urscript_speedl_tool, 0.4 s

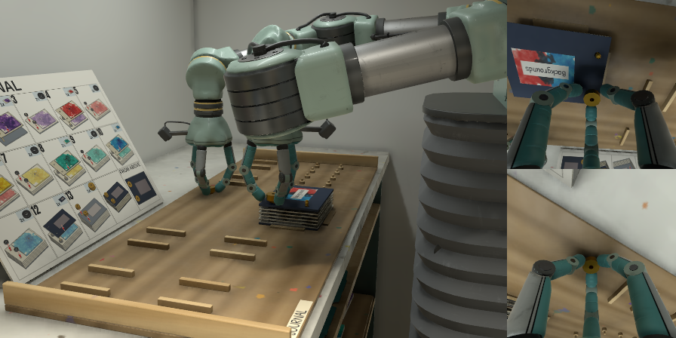R -92 300 1108, 0 100 0, 30 0 95, 20, tips 0 -19 146, 15 9 147, -15 9 146. L 36 261 916, 1 100 0, 32 0 -95, 31, tips 0 23 147, 20 -12 147, -20 -12 147. Base. Camera 325, 0 23 97, 100 0 0

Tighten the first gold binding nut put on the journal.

speedl(in_tool([0.000, 0.000, 0.000, 0.00, 0.00, 0.00]), a=5) # right
rq_move(246) # right
set_thumb([0.000, 0.000, 0.000]) # right
set_index([0.000, 0.000, 0.000]) # right
set_middle([0.000, 0.000, 0.000]) # right
speedl(in_tool([-0.001, 0.000, 0.001, 0.00, 0.00, 0.57]), a=5) # left
rq_move(220) # left
set_thumb([0.000, -0.013, 0.000]) # left
set_index([-0.013, 0.008, 0.000]) # left
set_middle([0.012, 0.008, 0.000]) # left
set_base([0.000, 0.000, 0.000])
